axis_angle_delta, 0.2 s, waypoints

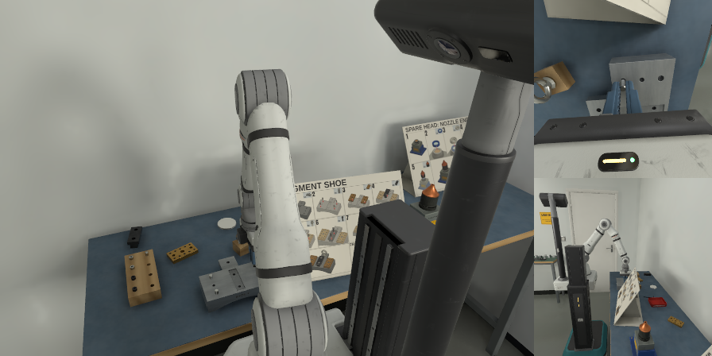R -21 -425 75, -1 -1 -100, -2 100 -1, 8. Base. Camera 242 382 806, -31 -82 -47, -93 36 0

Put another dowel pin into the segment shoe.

position: -0.1 0.1 -0.5; rotation: -0.29 -0.96 -0.01 0.5; gripper: 0.0
base: 0.0 0.0 0.0
